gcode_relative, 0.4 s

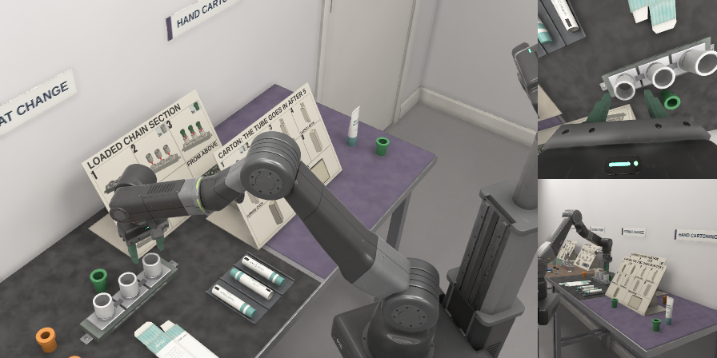R 545 -408 118, 0 0 -100, 96 28 0, 60. Base. Camera 669 663 1307, -28 -69 -67, -93 37 2

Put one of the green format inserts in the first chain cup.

G91 G1 X67.9 Y-12.2 Z12.4 A0.0 B0.0 C0.0 S67.0
